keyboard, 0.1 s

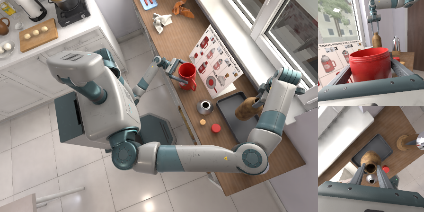R 394 865 294, 0 100 0, -49 0 -87, 44. L 70 1007 561, 87 0 -49, -49 0 -87, 118. Base. Camera 1174, -14 94 32, 99 15 0

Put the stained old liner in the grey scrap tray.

R> f12 x10 L> x10
